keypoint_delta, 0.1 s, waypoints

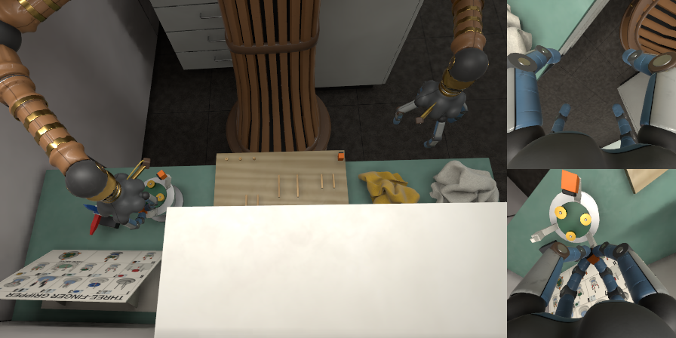R -429 919 218, -1 100 0, 13 0 -99, 16, tips 0 -16 178, 16 0 178, 0 20 178, -15 0 178. L 456 1016 515, 0 100 0, -100 0 2, 150, tips 0 85 179, 85 0 179, 0 -84 179, -84 0 179. Base. Camera 1125, -10 94 34, 99 10 0

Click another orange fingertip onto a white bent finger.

R500511499504499486501499515t499519488i472499481m501471481r523501485 L501500500504501499495501500t500500500i500500500m500500500r500500500 B500500500
